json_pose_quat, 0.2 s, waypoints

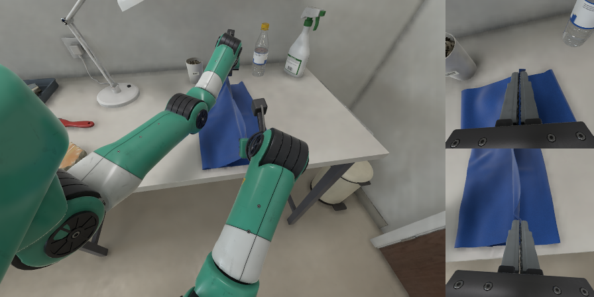R 345 381 187, 11 70 -71, 99 -15 0, 2. L 361 788 186, 14 73 -67, 98 -19 0, 2. Base. Head 80 50. Camera 215 76 553, 11 63 -77, 98 -17 0
{"right": {"position": [0.345, 0.381, 0.187], "rotation": [0.249, -0.702, -0.600, -0.291], "gripper": 0.002}, "left": {"position": [0.361, 0.788, 0.186], "rotation": [0.259, -0.704, -0.583, -0.311], "gripper": 0.002}, "base": [0.000, 0.000, 0.000], "head": [1.396, 0.874]}

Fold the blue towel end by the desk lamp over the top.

{"right": {"position": [0.343, 0.381, 0.186], "rotation": [0.250, -0.700, -0.603, -0.291], "gripper": 0.000}, "left": {"position": [0.359, 0.788, 0.186], "rotation": [0.259, -0.703, -0.586, -0.311], "gripper": 0.000}, "base": [-0.002, 0.000, 0.000]}
